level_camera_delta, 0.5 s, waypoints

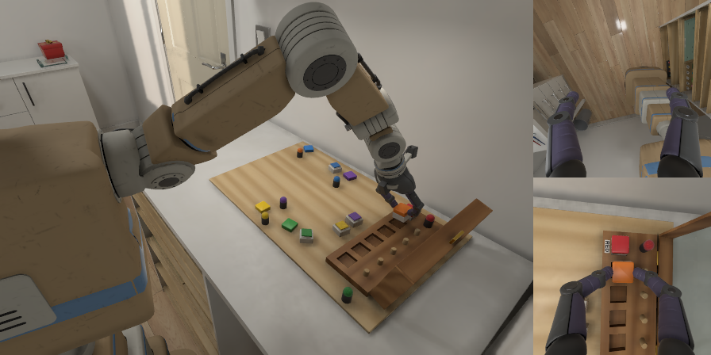R 322 500 576, 43 89 18, 59 -12 -80, 26, tips 0 -20 146, 0 23 146. L -863 328 614, 0 100 0, 92 0 40, 126, tips 0 75 146, 0 -74 147. Base. Camera 577, -1 58 82, 100 1 0

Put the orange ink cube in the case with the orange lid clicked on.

R500515501500501500485t500513495i500483494 L500500500500500500500 B500500500
